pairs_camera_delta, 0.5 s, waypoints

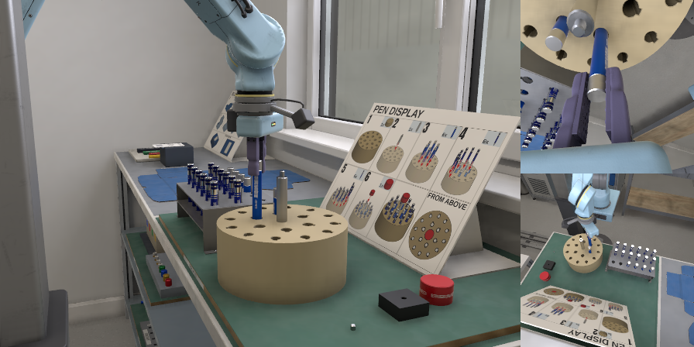R -9 -10 813, 0 98 20, -39 19 -90, 15. Camera 350, 0 -98 -20

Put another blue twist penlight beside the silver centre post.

position x=+0 y=+12 z=+3 grip=-5
